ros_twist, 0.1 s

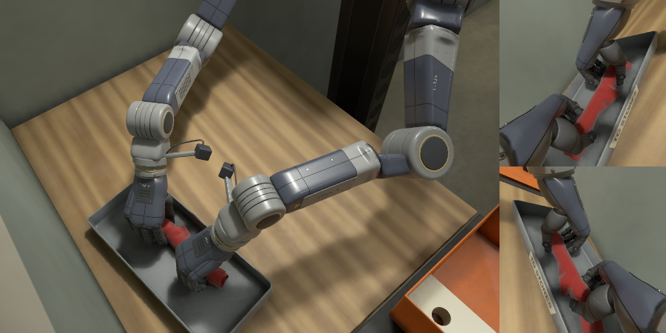R 668 30 840, 0 1 -100, 84 54 0, 21, tips 22 27 125, 21 68 127, 4 58 126, -12 52 122, -27 54 109. L 667 148 840, 0 1 -100, -87 50 0, 19, tips 24 -30 124, 21 -68 127, 4 -59 125, -12 -54 122, -28 -56 109. Base. Camera 792 438 1574, -40 -43 -81, -69 72 -5

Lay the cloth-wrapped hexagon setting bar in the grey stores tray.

right_twist: {linear: {x: 0.003, y: -0.010, z: 0.004}, angular: {x: 0.00, y: 0.00, z: 0.00}}
right_gripper: {position: 0.006}
right_thumb: {thumb_x: 0.001, thumb_y: -0.058, thumb_z: 0.009}
right_index: {index_x: 0.002, index_y: 0.060, index_z: 0.006}
right_middle: {middle_x: -0.006, middle_y: 0.067, middle_z: 0.006}
right_ring: {ring_x: 0.000, ring_y: 0.045, ring_z: 0.005}
right_little: {little_x: -0.010, little_y: 0.050, little_z: 0.010}
left_twist: {linear: {x: 0.002, y: 0.019, z: 0.005}, angular: {x: 0.00, y: 0.00, z: -0.05}}
left_gripper: {position: 0.004}
left_thumb: {thumb_x: -0.001, thumb_y: 0.074, thumb_z: 0.024}
left_index: {index_x: 0.002, index_y: -0.076, index_z: 0.018}
left_middle: {middle_x: -0.001, middle_y: -0.057, middle_z: 0.009}
left_ring: {ring_x: -0.005, ring_y: -0.065, ring_z: 0.005}
left_little: {little_x: -0.010, little_y: -0.060, little_z: 0.010}
cmd_vel: {linear: {x: 0.000, y: 0.000}, angular: {z: 0.00}}
